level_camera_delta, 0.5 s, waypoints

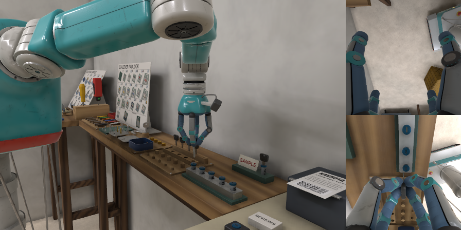R 57 201 732, 1 100 -1, -97 1 22, 8, tips 0 -10 122, 11 0 122, 0 11 123, -10 0 123. L -713 58 1272, 0 100 0, 96 0 -26, 126, tips 0 73 123, 73 0 123, 0 -73 123, -73 0 123. Base. Camera 294, 0 18 98, 100 0 0

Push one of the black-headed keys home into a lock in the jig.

R497501494500499501492t500509495i485500492m500485492r515500491 L500500500t500500500i500500499 B500500500
